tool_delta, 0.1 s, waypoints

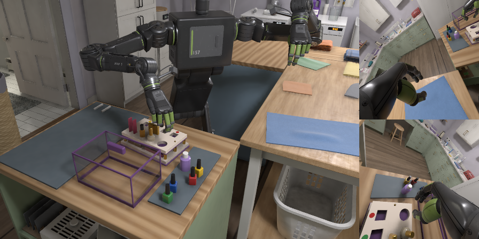R -50 549 898, 1 100 0, 49 0 -87, 25, tips 15 27 124, 24 67 125, 6 67 126, -10 40 66, -22 39 60. L 447 373 1124, 0 100 -1, 17 1 99, 32, tips 15 -23 124, 24 -70 125, 7 -70 125, -10 -41 66, -21 -39 60. Base. Camera 698, 0 50 87, 100 -1 0

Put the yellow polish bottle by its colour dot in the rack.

R516538502500500475501t500500500i500501500m500500500r500500500l500500500 L500500500500501499500t500500500i500501500m500501500r500500500l500500500 B501500500
